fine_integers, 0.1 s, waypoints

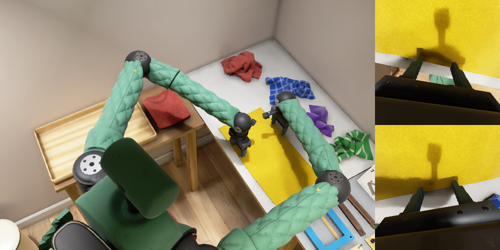R 912 6 33, 0 1 -100, 31 95 1, 66. L 695 78 28, 0 0 -100, -30 -95 1, 66. Base. Camera -148 -445 1620, 40 41 -82, 67 -74 -4
91248,618,3261,-4950,-30996,-135,6588,69465,7810,2836,30997,-4806,-60,6585,0,0,0

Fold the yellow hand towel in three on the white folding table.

91261,900,2461,-4947,-30997,-137,6588,69465,7810,2036,30997,-4807,-58,6585,-9,6,3
